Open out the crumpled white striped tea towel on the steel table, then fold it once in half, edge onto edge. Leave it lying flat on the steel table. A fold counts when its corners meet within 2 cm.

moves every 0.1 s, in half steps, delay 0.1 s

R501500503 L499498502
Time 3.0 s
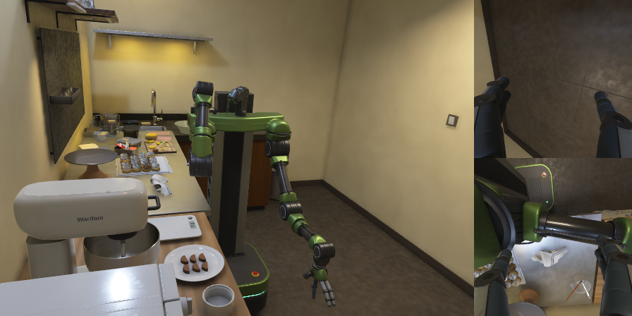C519 R461607644500600500531500405126t500425646i512574647m488574647e470625586 L617770560515588455473548583126t500575645i512426647m488426647e587707653

R501496503 L499496502
R501490503e503496499 L499488502e502488496
R499480502e500484500 L500478500e502476496
R498468504e501474498 L502466501e502464496
R498458504e503462499 L501456503e502454496
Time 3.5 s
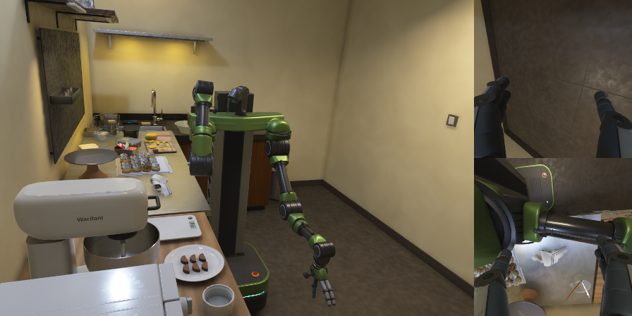C519 R461605644500600500531500405126t500425646i512574647m488574647e470623586 L617768560515588455473548583126t500575645i512426647m488426647e587704652

R500448504e503452499 L501446503e501448498
R501438503e504444502 L499438502e501444498
R501436503e502442501 L499436502e501444498
R499440502e502446501 L499440502e502444496
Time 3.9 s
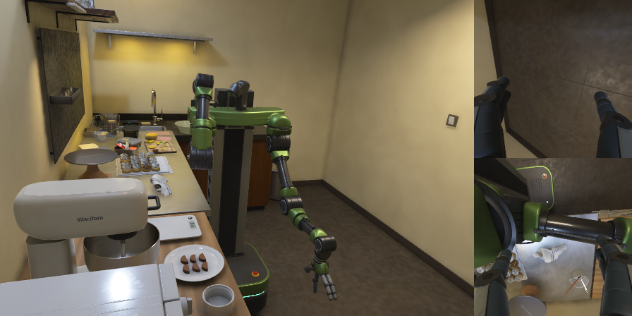C519 R461596644500600500531500405126t500425646i512574647m488574647e470613586 L617758560515588455473548583126t500575645i512426647m488426647e587695653

R499446502e503450499 L499446502e502444496
R499448502e503452499 L499448502e502444496
R501446503e503452499 L499446502e502444496
R501444503e503450499 L501444503e502444496
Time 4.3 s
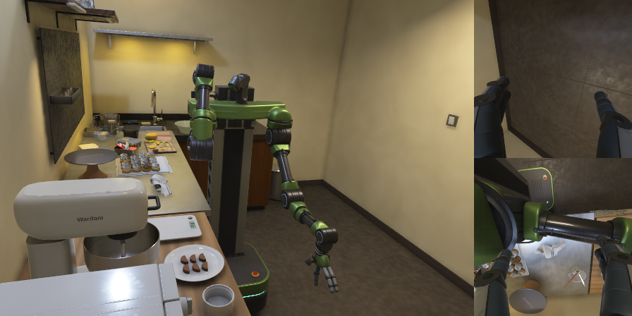C519 R461586644500600500531500405126t500425646i512574647m488574647e470603586 L617749560515588455473548583126t500575645i512426647m488426647e587686653

R500444504e503448499 L501442503e502444496
R500446504e503452499 L501446503e502444496
R500446504e503452499 L499444502e502444496
R499448502e503454499 L499448502e502444496
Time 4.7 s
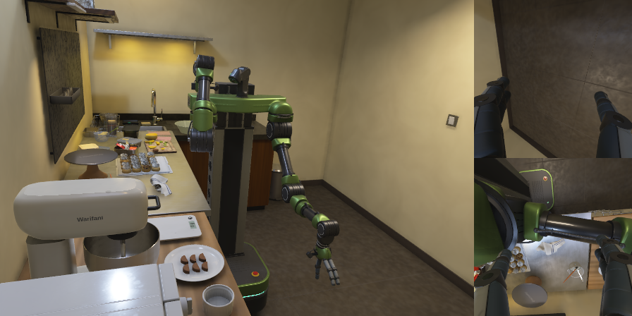C519 R461576644500600500531500405126t500425646i512574647m488574647e470594586 L617739560515588455473548583126t500575645i512426647m488426647e587677653

R499446502e503452499 L499444502e502444496
R499450502e503454499 L499448502e502444496
R501448503e503452499 L499446502e502444496
R501448503e503452499 L499446502e502444496
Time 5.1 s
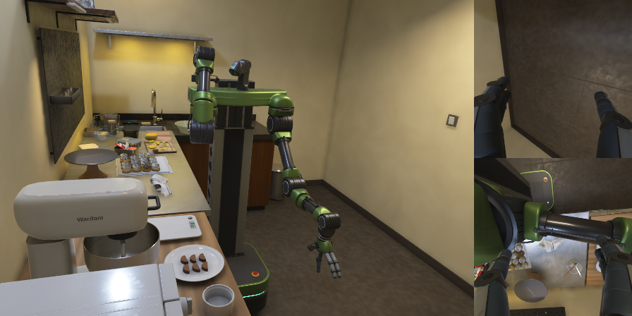C519 R461567644500600500531500405126t500425646i512574647m488574647e470585586 L617730560515588455473548583126t500575645i512426647m488426647e587668653

R501446503e503450499 L501446503e502444496
R500446504e503452499 L501446503e502444496
R500446504e503452499 L501446503e502444496
R500446504e503452499 L499446502e502444496
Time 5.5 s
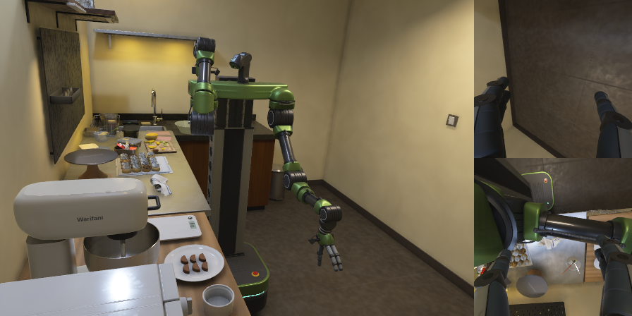C519 R461558644500600500531500405126t500425646i512574647m488574647e470576586 L617721560515588455473548583126t500575645i512426647m488426647e587659653

R499448502e503454499 L499446502e502444496
R499448502e503452499 L499446502e502444496
R499448502e503454499 L499448502e502444496
R500452504e503456499 L501450503e502444496
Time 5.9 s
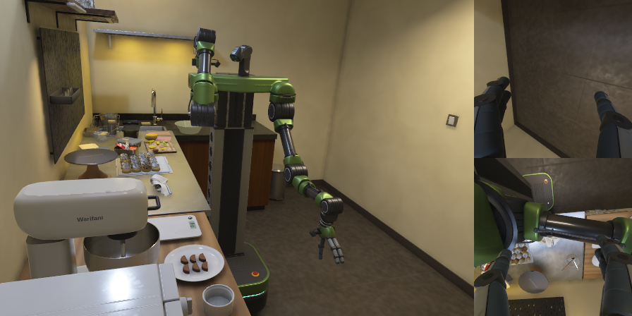C519 R461549644500600500531500405126t500425646i512574647m488574647e470567586 L617712560515588455473548583126t500575645i512426647m488426647e587650653

R500458504e503462499 L501458503e503444495
R501468503e504472497 L501466503e503452495
R501478503 L499478502e503466495
hold
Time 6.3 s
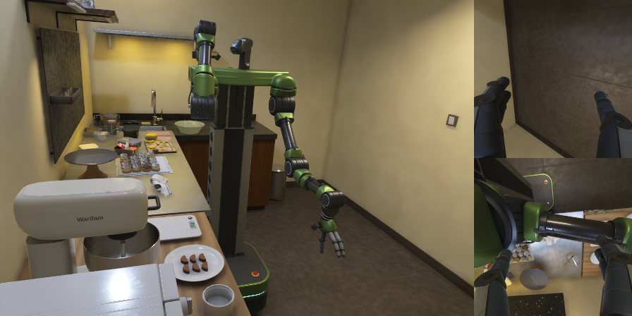C519 R461542644500600500531500405126t500425646i512574647m488574647e470561586 L617705560515588455473548584126t500575645i512426647m488426647e587642653

hold
hold
R487490495520508506500t500502500i500498500m500498500 L477488497501488503500t500497500i500503500m500503500
R473480490543514514500t500511500i500489500m500489500 L450480491503474506500t500489500i500511500m500511500
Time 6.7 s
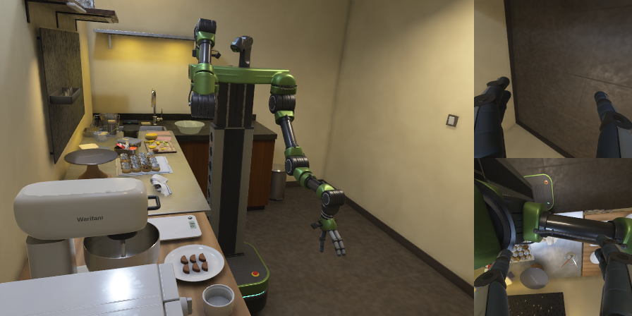C519 R461542644500600501531501405126t500425646i512574647m488574647e470561586 L617705560515588455472548583126t500575645i512426647m488426647e586642653

R453468477570524522500t500512500i500488500m500488500 L414468483506458510500t500488500i500512500m500512500
R437460466589528525500t500511499i500489499m500489499 L391460478508448511500t500489500i500511500m500511500
R421452460600528529500t500510499i500490499m500490499 L377454480510442512500t500489500i500511500m500511500
R408448460605526529500t500511500i500489500m500489500 L370450485512442511500t500489500i500511500m500511500
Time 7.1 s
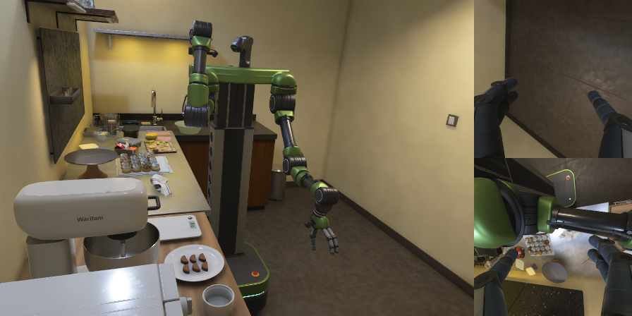C519 R453536641491590542515543411105t500438646i512560647m488560647e458580585 L603700557521590462450543575105t500562646i512439647m488439647e580640649

R394444466606520527500t500512500i500488500m500488500 L366444492514442512500t500489500i500511500m500511500
R382440471606516527500t500513500i500487500m500487500 L363440497514444512500t500489500i500511500m500511500
R368434475608508524500t500512500i500488500m500488500 L358438503516444513500t500489500i500511500m500511500
R358430476607502521500t500512500i500488500m500488500 L353434508516448513500t500489500i500511500m500511500
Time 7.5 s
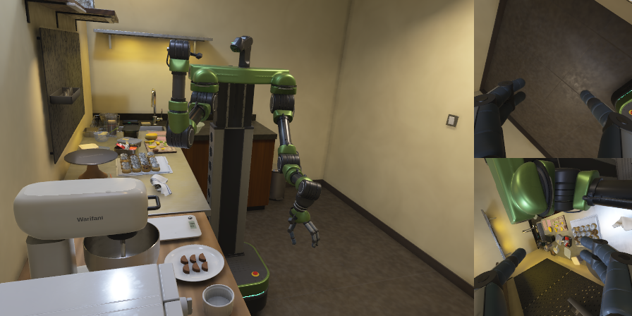C519 R434525635488546588496588454077t500452645i512546647m488546647e441603592 L579691555525594478425534557079t500549646i512453647m488453647e571636644

R353428478607496516500t500512500i500488500m500488500 L349434515518452514500t500489500i500511500m500511500
R350428479605490511500t500512500i500488500m500488500 L349432519518456512500t500488500i500512500m500512500
R353432478603484507500t500512500i500488500m500488500 L350432526520462513500t500488500i500512500m500512500
R358436476598480503500t500504500i500497500m500497500 L350432531521468511500t500495500i500504500m500504500
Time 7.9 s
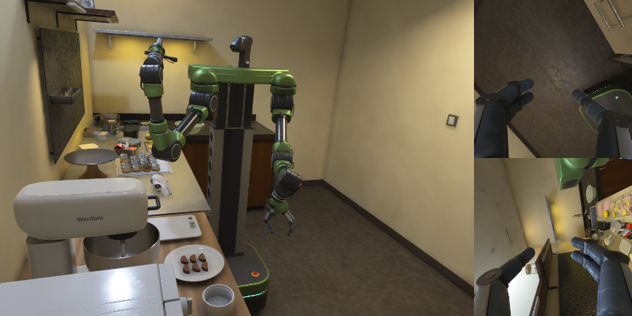C519 R408512631485483597487598515049t500467646i512532647m488532647e425621607 L553680557523597495409523536052t500535646i512466647m488466647e561631640

R370444476594478498500t500515496i500489497m500489497 L350436538521476511500t500490497i500508498m500508498
R383452473590476494500t500503500i500498500m500498500 L350440542519482510500t500496500i500504500m500504500
R396466469588476488500t500513496i500489498m500489498 L351446550518490509500t500491498i500507499m500507499
R409480467584476486500t500497501i500501501m500501501 L351450554516496508500t500481494i500515496m500515496
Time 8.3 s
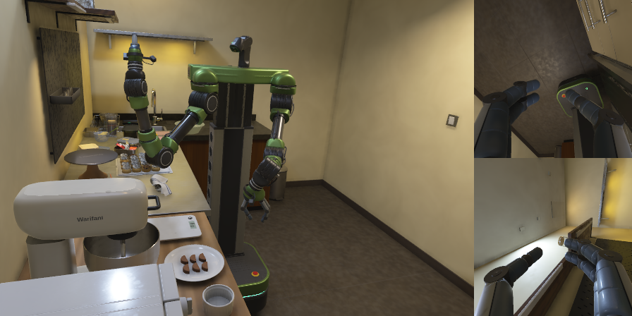C519 R385502625473435571484576563031t500477644i512525646m488525646e415632623 L527669564516598509404514524036t500526645i512473646m488473646e550627638

R421498465582478483500t500497501i500501501m500501501 L350456560514504508500t500497500i500503500m500503500
R429512462579478479500 L350464565512512507500t500506502i500498501m500498501
R436532459579480474500 L350472572511520506500
R441550457580482470500 L352480577506526506500i500496501m500496501
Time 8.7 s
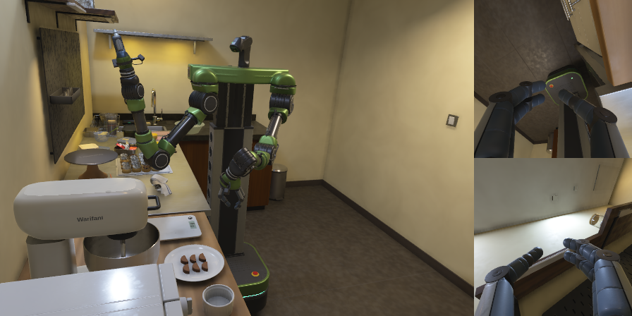C519 R370502617457414529480540589033t500475645i512525647m488525647e410639636 L500662574513598517404508528027t500522645i512478646m488478646e538624640

R446572457579484467500 L354486583503532506500
R448592461579488463500 L355492588501536507500
R452614467578490460500 L358496592498540508500
R457632475579492458500 L359500594494542511500
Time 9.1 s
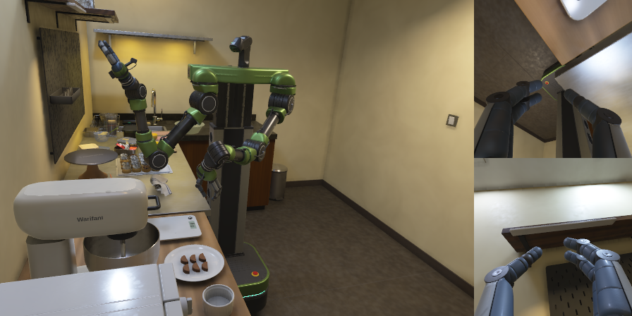C519 R359515608440422485476500597033t500474645i512525647m488525647e407642647 L475660588513598516411504546034t500526645i512476646m488476646e524622645

R464646487578494456500 L362502596492544511500
R470656500578496456500 L363504599490546515500
R478662515576500455500 L366506603489548517500
R487662529573500457500 L370510603488546518500
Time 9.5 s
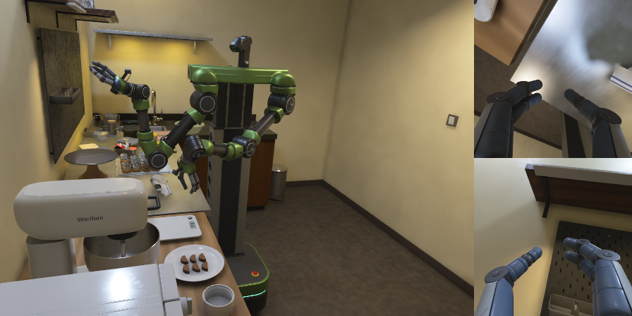C519 R352541605424454454468464588033t500474645i512525647m488525647e406645655 L450661604510599508427502568034t500526645i512475646m488475646e512620653

R494642537564502462500 L387510592489542517500
R500614538551502468500 L412510575490534515500
R503568529532502479500 L445506548494520511500
hold
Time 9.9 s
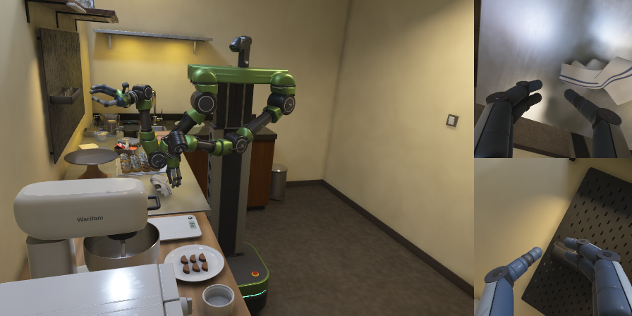C519 R351566610418489444459443571033t500474645i512525647m488525647e406646660 L431663619502600500445501584034t500526645i512475646m488475646e505620660

hold
L503498504
R501498503 L503498504
hold
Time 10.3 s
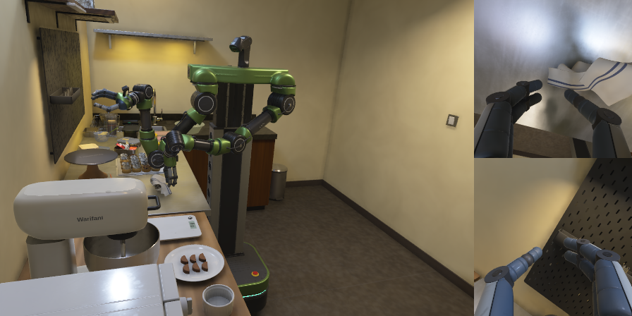C519 R351569611417494444457442569033t500474645i512525647m488525647e405646660 L429663620500600500446500584034t500526645i512475646m488475646e504620661

hold
hold
R503496504 L503498504
L503496504
R503494506
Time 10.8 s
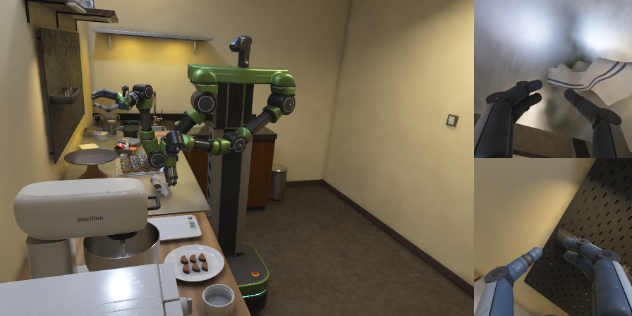C519 R351569611417494444457442569033t500474645i512525647m488525647e405646660 L429663620500600500446500584034t500526645i512475646m488475646e504620661

R502496505
L503498504
hold
hold
L497526501
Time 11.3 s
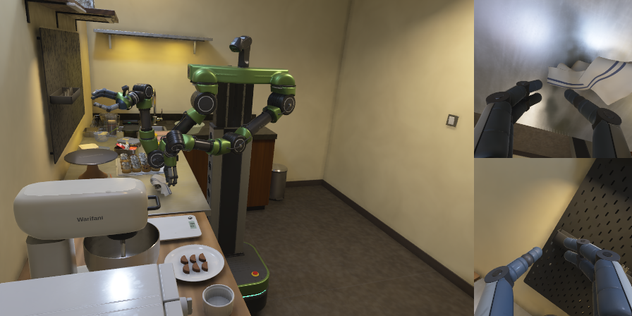C519 R351568611417494444457442569033t500474645i512525647m488525647e405645660 L429663621500600500446500584034t500526645i512475646m488475646e504620661

L491552500499500502500
L489568499
L491564500
L496552500
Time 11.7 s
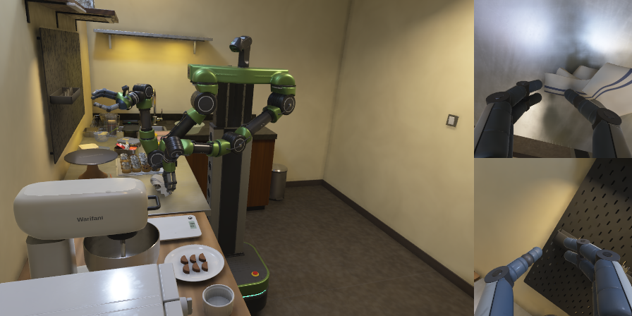C519 R351568611417494444457442569033t500474645i512525647m488525647e405645660 L428673620500600500446500584034t500526645i512475646m488475646e504619661

L499538502
L501522503
L504520502
R500500500
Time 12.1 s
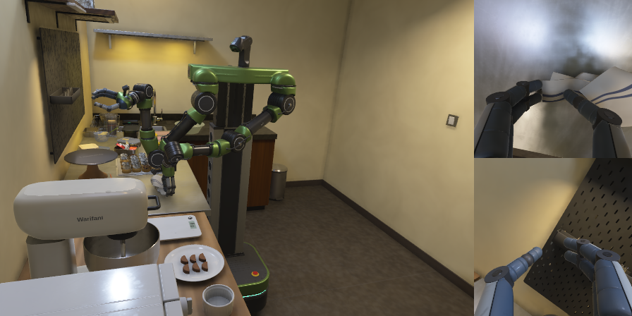C519 R351568612417494444457442569033t500474645i512525647m488525647e405646660 L427675620498600500447499585032t500525644i512475646m488475646e503618660

Lt500502502
Lt500503502
Lt500499502i500504500m500504500
L505512503t500498501i500505500m500505500
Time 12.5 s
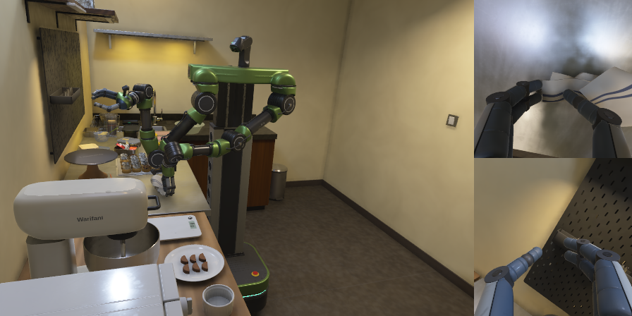C519 R351568611417494444457442569033t500474645i512525647m488525647e405646660 L427675620498600501447498585031t500524644i512476646m488476646e503617660

L504506505
L503506506t500503501i500505500m500505500
L503506506i500505500m500505500
L502506508i500505500m500505500
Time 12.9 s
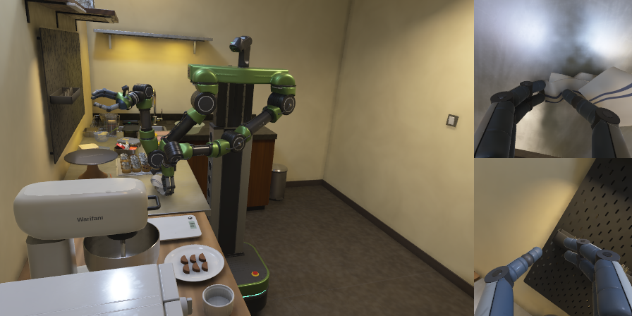C519 R351568611417494444457442569033t500474645i512525647m488525647e405646660 L426675620499600500447499584024t500523644i512482646m488482647e503618661

Li500505500m500505500
L501506507i500505500m500505500
L501506507i500505500m500505500
L501506507i500505500m500505500
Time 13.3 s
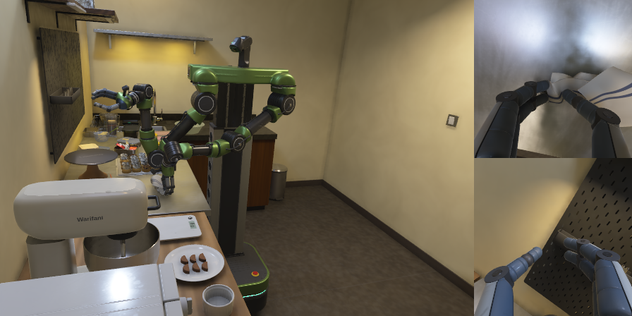C519 R351568611417494444457442569033t500474645i512525647m488525647e405645660 L426675621499600500446499584018t500523644i512488647m488488647e503618661

Li500505500m500505500
L503506506i500505500m500505500
Li500505500m500505500
Li500505500m500506500
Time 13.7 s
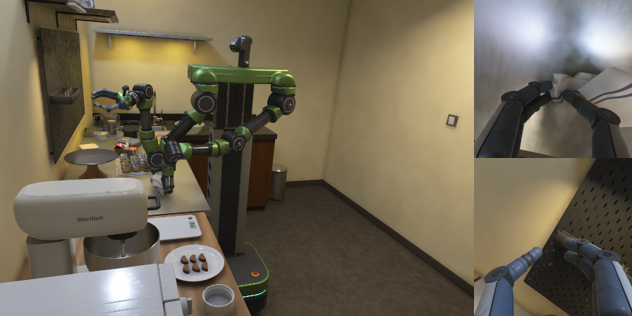C519 R351568611417494444457442569033t500474645i512525647m488525647e405645660 L426675621499600500446499584014t500523644i512492647m488492647e503618661

Li500506500m500506500
Li500506500m500506500
Lt500499500i500503498m500503498
Lt500490498i500508496m500508496
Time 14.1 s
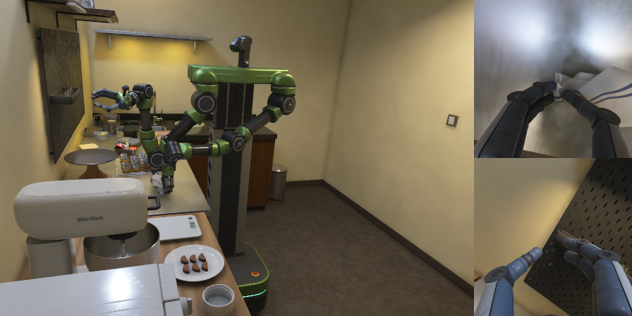C519 R351568611417494444457442569033t500474645i512525647m488525647e405645660 L426675621499600500446499584008t500523644i512498647m488498647e503619661

Lt500483495i500512493m500512493
Lt500482494i500513493m500512493
Lm500512494
Li500512494
R502496501 L505502503
R501488503e502492501 L504494502e498486499
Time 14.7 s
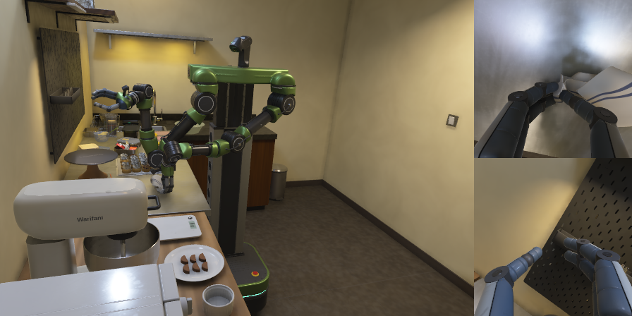C519 R351568611417494444457442569033t500474645i512525647m488525647e405645660 L426676621499600500447500584000t500518643i512500645m488500645e503619661

R501478503e502480501 L504484502e498474499
R503466504e504468502 L504470502e496460498
R503454504e503458499 L503454504e498450499
R504444505e498448499 L503442504e498444499
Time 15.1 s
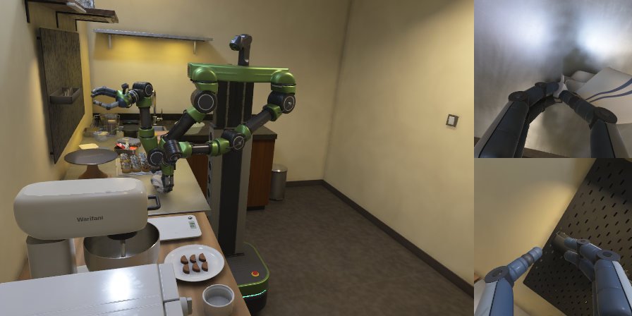C519 R351563611417494444457442569033t500474645i512525647m488525647e405641660 L426671621500600500446500584000t500517643i512500645m488500645e503614661

R503434504e491440495 L503432504e496442498
R503438504e495442497 L503438504e496442498
R501440503e496444498 L503440504e496442498
R501444503e500448500 L503444504e496440498
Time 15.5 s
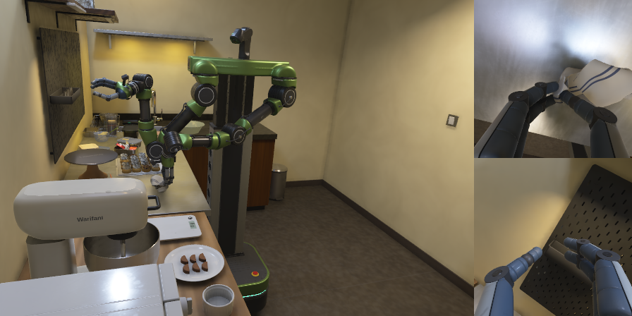C519 R351554611417494444457442569033t500474645i512525647m488525647e404630660 L426662621500600500446500584000t500517643i512500645m488500645e503605661

R503444504e502448501 L504444502e496440498
R503444504e502448501 L503444504e496440498
R502444505e502448501 L503444504e496440498
R502446505e504450502 L503446504e496440498
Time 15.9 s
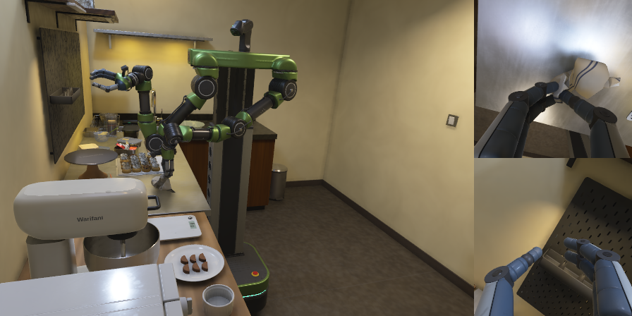C519 R351545611417494444457442569033t500474645i512525647m488525647e404621660 L426652621500600500446500584000t500517643i512500645m488500645e503596661

R502444505e502448501 L503446504e496438498
R503444504e503448499 L503444504e496438498
R503442504e501446498 L501442503e496438498
R503446504e503450499 L501446503e496440498
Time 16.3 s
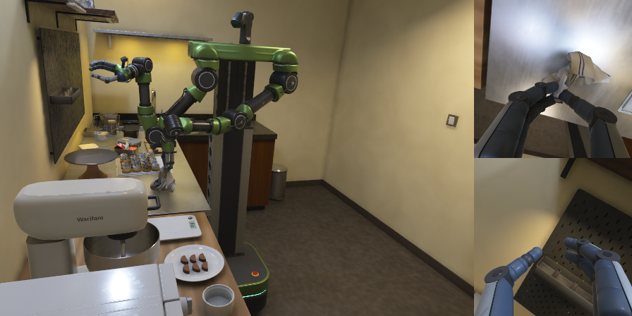C519 R351535611417494444457442569033t500474645i512525647m488525647e404611660 L426643621500600500446500584000t500517643i512500645m488500645e503586661

R503446504e503450499 L503446504e496440498
R503444504e501448498 L503444504e496440498
R503442504e501446498 L503444504e496440498
R503446504e503450499 L503446504e496440498
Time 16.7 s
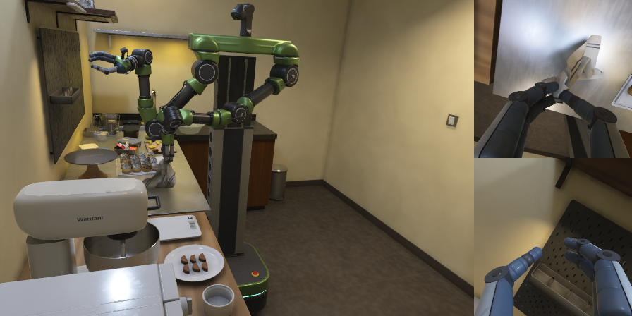C519 R351526611417494444457442569033t500474645i512525647m488525647e403602660 L426634621500600500446500584000t500517643i512500645m488500645e503577661

R501446503e504450500 L503448504e496440498
R501446503e504450500 L503446504e496438498
R503442504e500446500 L503442504e496438498
R502444505e502448501 L503442504e496438498
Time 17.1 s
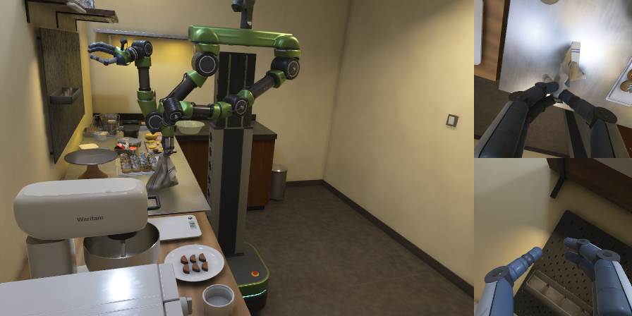C519 R351517611417494444457442569033t500474645i512525647m488525647e404593660 L426625621500600500446500584000t500517643i512500645m488500645e503568662

R502450505e506452501 L503448504e496438498
R502460505e513460505 L503460504e496440498
R503472504e512474504 L503472504e496454498
R503484504
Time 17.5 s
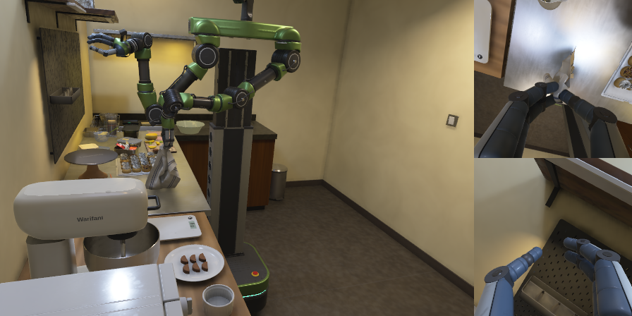C519 R351509611417494444457442569033t500474645i512525647m488525647e405585660 L426617621500600500446500584000t500517643i512500645m488500645e503559661

hold
hold
hold
hold
